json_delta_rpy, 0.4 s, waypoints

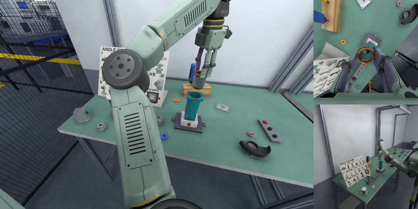R 733 44 291, 4 -1 -100, -75 -66 -3, 48. Base. Head 23 39. Camera 235 34 479, 71 31 -63, 39 -92 0

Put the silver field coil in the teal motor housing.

{"arm": {"position": {"x": -31.0, "y": -1.0, "z": -14.6}, "rotation": {"roll": 0.5, "pitch": 2.4, "yaw": -1.2}, "grip": 0.32}, "base": {"forward": 0.1, "left": 0.0, "turn_left": 0.0}}
